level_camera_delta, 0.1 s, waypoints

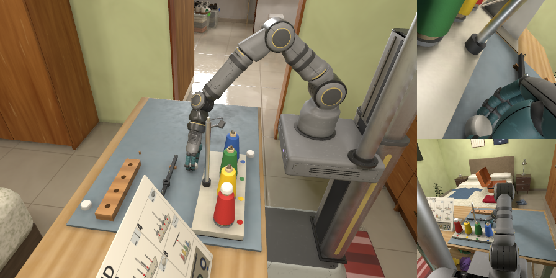R -33 637 719, 0 100 0, -34 0 -94, 23, tips 13 22 104, 18 58 105, 3 58 105. Base. Camera 662, 2 59 81, 100 -3 0

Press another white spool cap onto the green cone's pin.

R506448501499501501486t501511497i499493498m500496499 B500499500
